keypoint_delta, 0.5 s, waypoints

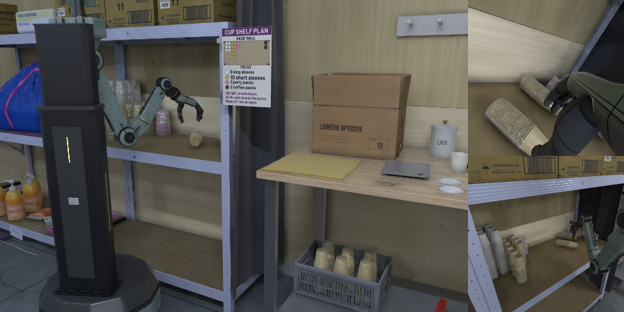R -252 331 2329, 4 96 27, 94 -12 31, 74, tips 13 10 148, 27 105 150, 5 101 150, -16 98 146. Base. Camera 1326, 0 23 97, 100 1 0

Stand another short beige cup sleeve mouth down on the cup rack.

R533537487488489521489511472t500499500i500500500m500500500r500500500 B501500501
